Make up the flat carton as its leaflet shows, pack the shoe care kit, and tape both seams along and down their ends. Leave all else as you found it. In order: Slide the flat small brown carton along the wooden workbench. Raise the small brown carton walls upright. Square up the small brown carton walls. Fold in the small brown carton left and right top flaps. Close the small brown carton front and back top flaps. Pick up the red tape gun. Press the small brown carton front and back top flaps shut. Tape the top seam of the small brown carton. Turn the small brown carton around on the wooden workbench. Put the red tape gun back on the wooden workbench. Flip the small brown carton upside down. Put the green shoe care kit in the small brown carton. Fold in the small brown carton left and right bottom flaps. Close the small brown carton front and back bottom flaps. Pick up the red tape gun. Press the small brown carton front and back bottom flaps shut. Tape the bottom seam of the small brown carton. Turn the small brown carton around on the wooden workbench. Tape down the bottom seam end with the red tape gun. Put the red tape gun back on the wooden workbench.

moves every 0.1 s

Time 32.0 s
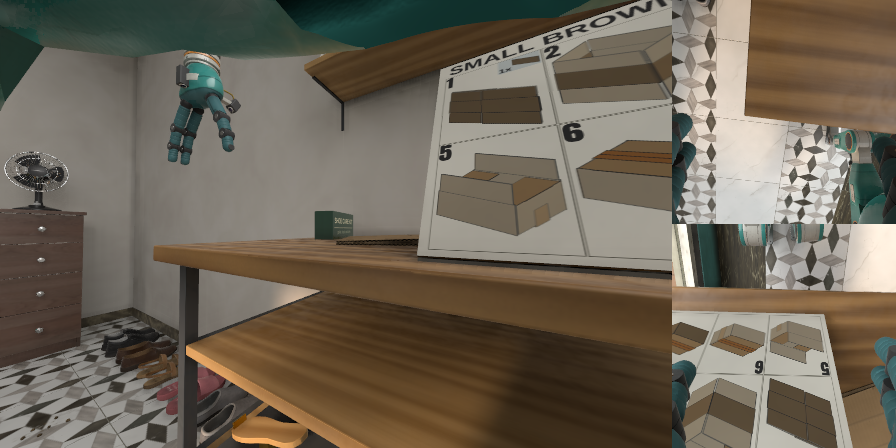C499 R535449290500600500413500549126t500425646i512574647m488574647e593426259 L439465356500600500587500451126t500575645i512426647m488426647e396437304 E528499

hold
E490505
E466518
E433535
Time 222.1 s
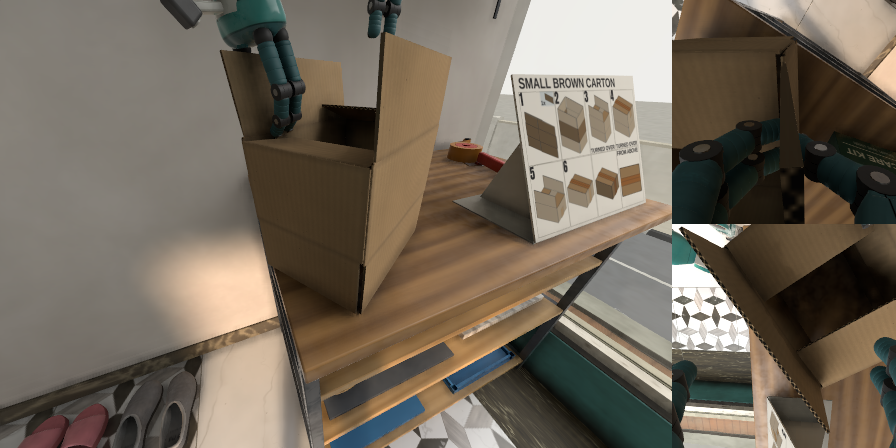C532 R523484327502599487458513590126t500426646i512573646m488573647e577443285 L481513333517599504423510563000t500511644i512495646m488497645e431426275 E497532

R498498512489506491500e456490504
R499499508492504494500
R500499503497502497500
hold
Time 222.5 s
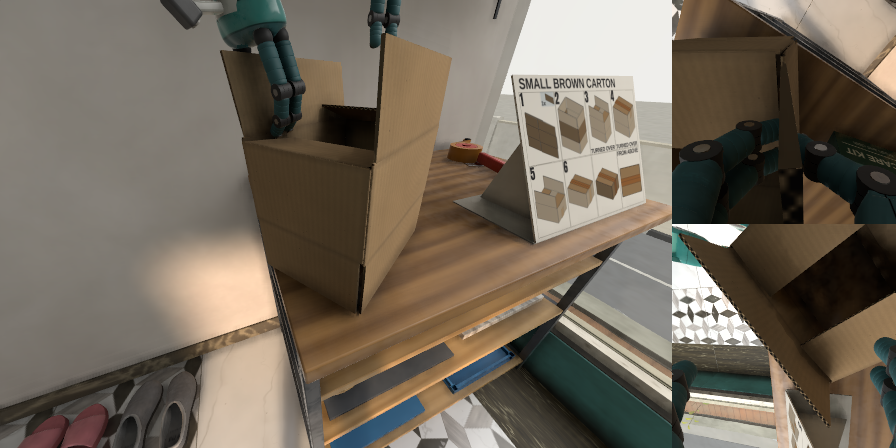C532 R523483330509597477464525590126t500426646i512573646m488573647e564441286 L481513333517599504423510563000t500511644i512495646m488497645e432426275 E497532

hold
R499512502500499500500e498501501
R497524504498497499500
R497528505498497499500e493510504 Li500508497m500515492
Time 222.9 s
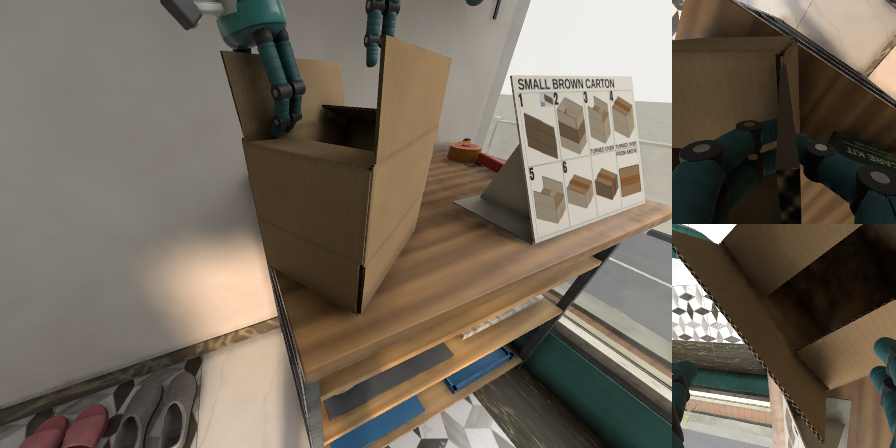C532 R522490331511596476462526589126t500426646i512573646m488573647e562443287 L481513333517599504423510563000t500511644i512495646m488497645e432426275 E497532

R498529505498497499500
R498527506498497499500
R498527506498497500500
R498528505498497500500
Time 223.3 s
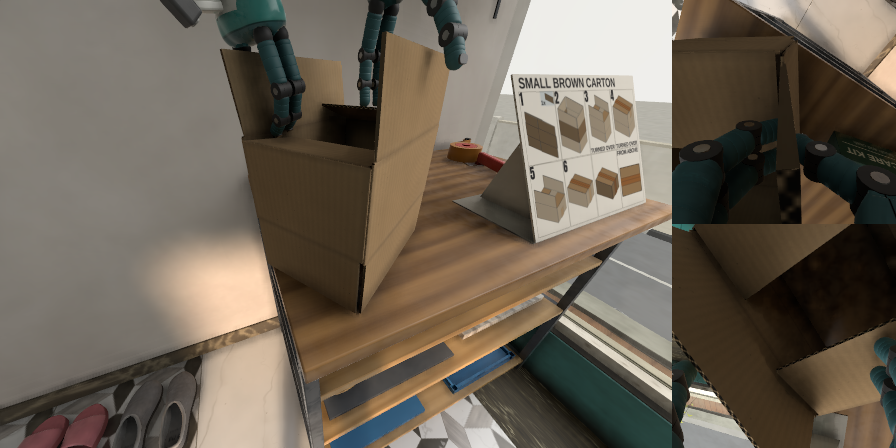C532 R521502333512596473458530586126t500426646i512573646m488573647e559449289 L481513333517599504423510563000t500511644i512495646m488497645e431426275 E497532

R498526505499497499500
R499517503499498499500
hold
Lt500480489i500510495m500517490
Lt500478487i500512494m500519489
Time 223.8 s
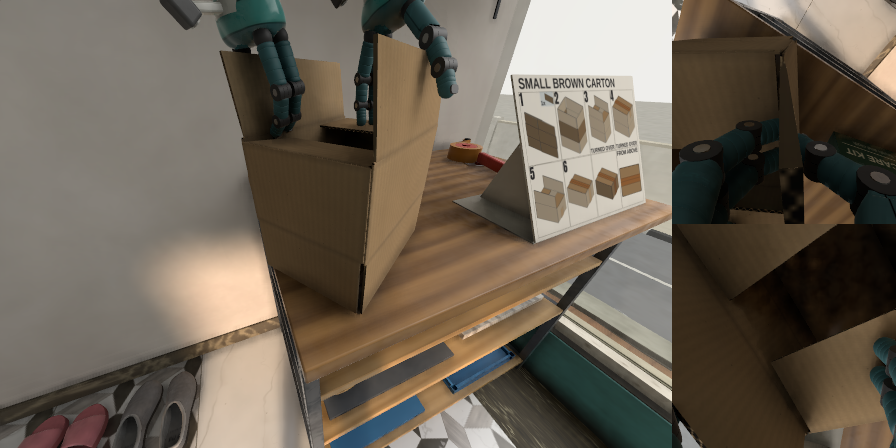C532 R521507334514595473457531585126t500425645i512573646m488573647e556453290 L481513333517599504423510563000t500511644i512495646m488497645e431426275 E497532

Rt500504500 Lt500475486i500514493m500520488
Rt500502500
Rm500501500
R500502500 Lt500476486
Rm500502499
Rt500500499m500503499
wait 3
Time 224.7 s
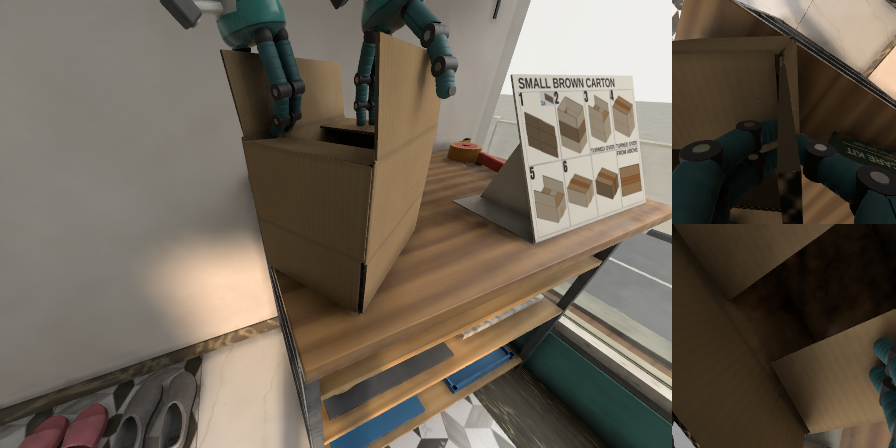C532 R521507334514595473457530585126t500426644i512573646m488572647e556453290 L481513333517598504423510563000t500511644i512495646m488498645e431426275 E497532

Rt500501500
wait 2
R494501503m500501500
R488501507t500499500m500499500
R485501510t500498500i500502500m500502499
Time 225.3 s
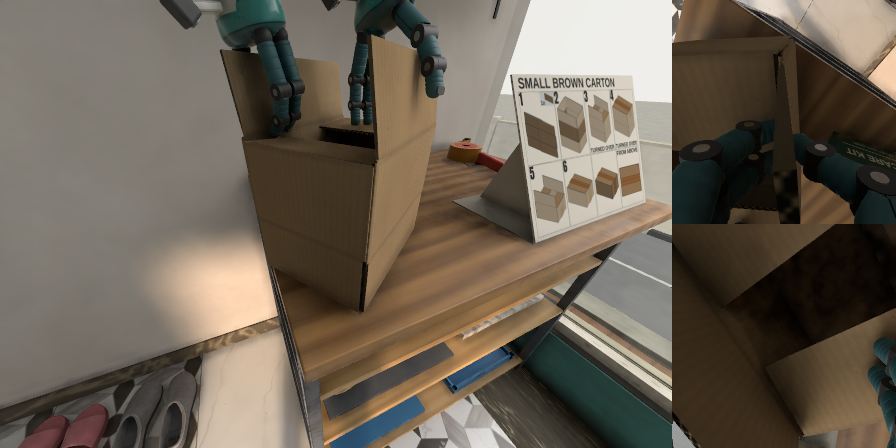C532 R518507337514595473457530585126t500426643i512573646m488570648e551454289 L481513333517599504423510563000t500511644i512495646m488498645e431426275 E497532

R486501511499502499500i500501500
R488501508500503500500
Re465509491 Li500516492m500519489
Rm500504499
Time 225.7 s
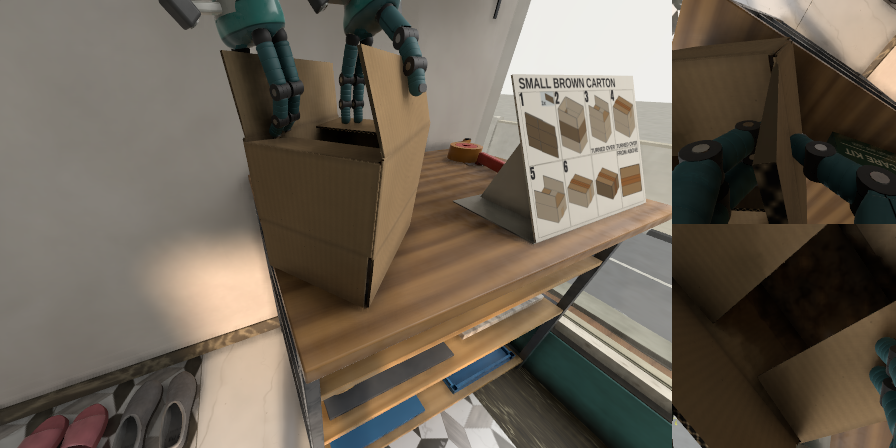C532 R515507340512595473459530586126t500423643i512574646m488573647e534458286 L481513333516599504423510563000t500511644i512494646m488498645e431426275 E497532

hold
Rt500503501
Rm500502499
R498501499500501499500t500503502
R498501498500502499500e506498503 L505499498500502500500
R499500497500504499500t500503502e517495506 L509499496500504500500
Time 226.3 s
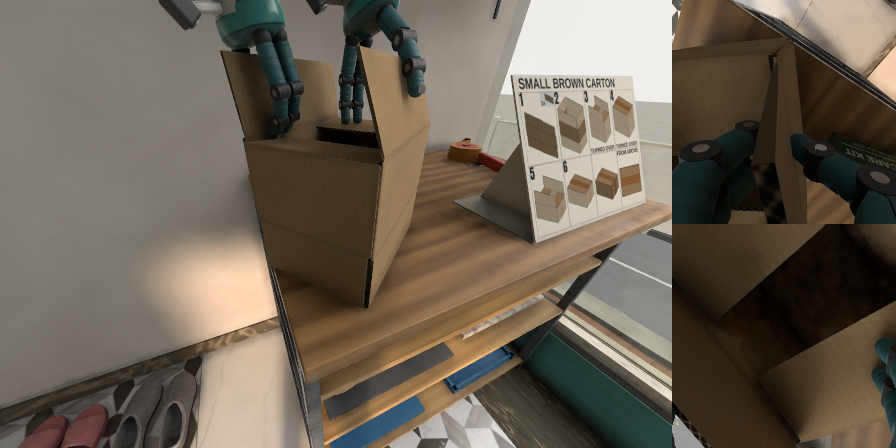C532 R515508340513595473459530586126t500424643i512574646m488574646e534458286 L481513333516599504424510564000t500511644i512494646m488499645e432426275 E497532

R500500497500506499500m500502500 L512498495500505499500
R500501498501508500500 L512498495500505499500m500517490
R501502499502509500500 L511500494500506500500
R503503500502510501500 L513500494500506500500
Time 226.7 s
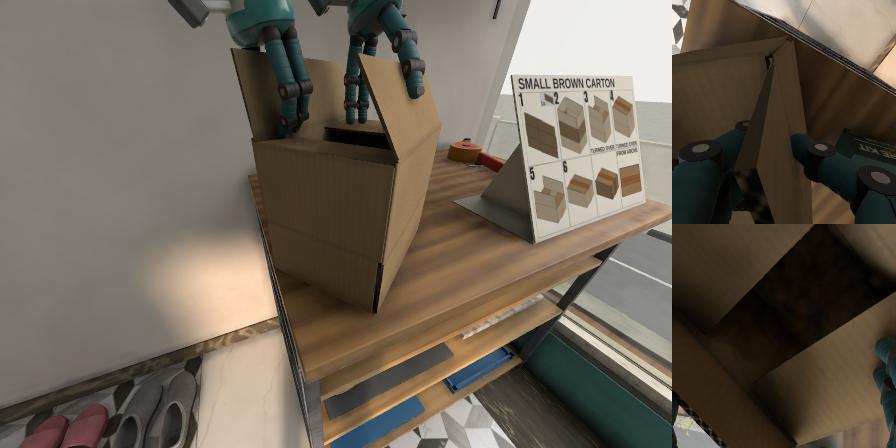C532 R516508339511596473468529590126t500422643i512574646m488575647e543456288 L484513332517599503428510569000t500511644i512494646m488499644e433426275 E497532

R504504499503510501500 L514500494500506500500
R505504498505511502500t500506502m500501499 L514499493500505500500
R504504499506512502500t500507502m500501499e534492502 L511499494500505499500
R501504501507511502500t500508503 L506498497500506499500
